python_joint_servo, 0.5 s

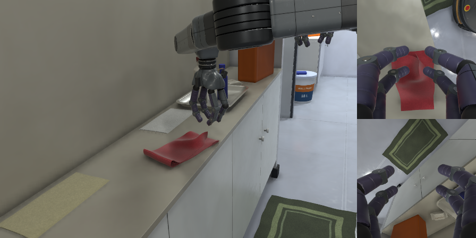R joints 95 30 -83 97 96 -99 -23, 644 -39 1124, 0 0 -100, 0 100 0, 79, tips 22 -49 176, 22 49 176, -22 49 176, -22 -49 176. L joints 58 88 -70 97 -92 78 -150, 517 490 924, 0 0 -100, -93 -37 0, 28, tips 22 24 176, 22 -23 176, -22 -23 176, -22 23 176. Torso joints 676. Camera -434 884 1320, 89 -26 -36, -31 -95 -7
right.servo_j([1.662, 0.531, -1.449, 1.686, 1.669, -1.729, -0.403])
right.gripper.move(0.079)
right.move_thumb(0.022, -0.049, 0.176)
right.move_index(0.022, 0.049, 0.176)
right.move_middle(-0.022, 0.049, 0.176)
right.move_ring(-0.022, -0.049, 0.176)
left.servo_j([1.016, 1.542, -1.219, 1.685, -1.610, 1.366, -2.616])
left.gripper.move(0.028)
left.move_thumb(0.022, 0.024, 0.176)
left.move_index(0.022, -0.023, 0.176)
left.move_middle(-0.022, -0.023, 0.176)
left.move_ring(-0.022, 0.023, 0.176)
torso.move(0.676)

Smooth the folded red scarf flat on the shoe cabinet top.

right.gripper.move(0.080)
right.move_thumb(0.022, -0.050, 0.176)
right.move_index(0.022, 0.050, 0.176)
right.move_middle(-0.022, 0.050, 0.176)
right.move_ring(-0.022, -0.050, 0.176)
left.servo_j([0.979, 1.534, -1.242, 1.680, -1.622, 1.306, -2.609])
left.move_index(0.022, -0.024, 0.176)
left.move_middle(-0.022, -0.024, 0.176)
left.move_ring(-0.022, 0.024, 0.176)
